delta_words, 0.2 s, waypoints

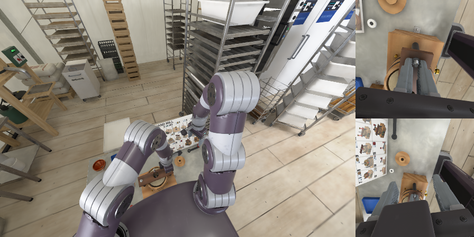R 102 593 387, 0 100 0, 68 0 -73, 68. L -63 781 283, 0 100 0, 37 0 -93, 15. Base. Camera 985, 0 73 68, 100 0 0

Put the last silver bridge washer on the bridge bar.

R right 0 L near 1 open 14 B500500500
